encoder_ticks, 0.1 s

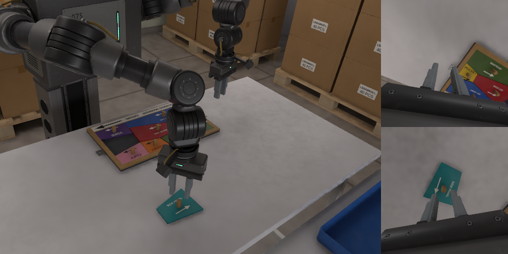R joints 103 1 -125 63 -64 27 -144, 630 -99 58, 0 0 -100, -88 -48 0, 28. L joints 117 49 -119 133 -72 7 0, 399 316 98, 0 0 -100, 15 -99 0, 28. Torso joints 705. Base. Camera 1060 -563 691, -55 61 -57, 71 70 8
3225,2058,627,2767,1318,2361,408,28,3376,2604,700,3565,1223,2132,2049,28,705,0,0,2048

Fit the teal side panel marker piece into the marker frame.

3222,2055,627,2763,1321,2357,410,28,3378,2606,699,3564,1220,2132,2046,28,705,0,0,2048
